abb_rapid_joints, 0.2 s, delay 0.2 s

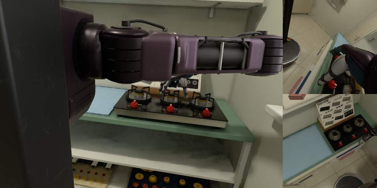R joints 96 73 -103 93 132 -71 -78, 428 -282 183, 1 7 -100, 2 100 7, 81, tips 12 -10 103, 20 89 104, 5 90 105, -9 34 56, -18 33 50. Torso joints 715. Base. Camera -277 -245 417, 94 13 -33, 15 -99 6
MoveAbsJ [96.4,73.1,-102.8,93.1,131.7,-70.9,-78.5], vmax, fine, tool0;
g_MoveTo 80.6;
Set_thumb [12.4,-10.4,103.3];
Set_index [19.7,89.3,104.2];
Set_middle [5.3,89.8,105.2];
Set_ring [-8.6,33.7,55.8];
Set_little [-17.7,33.0,50.0];
Set_torso [715.0];
Set_base [0.0,0.0,0.0];

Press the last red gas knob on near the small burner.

MoveAbsJ [96.5,73.4,-102.8,93.4,131.6,-70.9,-78.4], vmax, fine, tool0;
Set_thumb [12.5,-10.7,103.3];
Set_index [19.7,89.4,104.3];
Set_middle [5.4,89.8,105.6];
Set_ring [-8.7,34.3,55.3];
Set_little [-17.5,33.0,50.1];
Set_base [-9.8,0.0,0.0];
